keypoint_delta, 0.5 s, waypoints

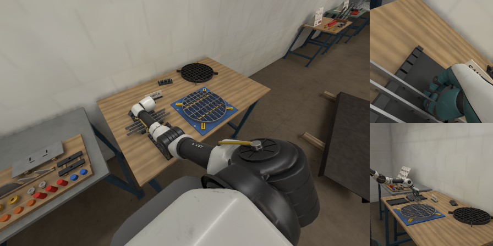R -277 667 569, 0 100 -1, -60 0 80, 0, tips 15 39 124, 24 53 125, 7 54 125, -10 40 60, -21 40 54. Base. Head -38 52. Camera 699, 0 79 61, 100 0 0

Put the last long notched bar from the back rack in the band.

R502472500t501512495i498492497m499493497r500501498l500501498 B500500500
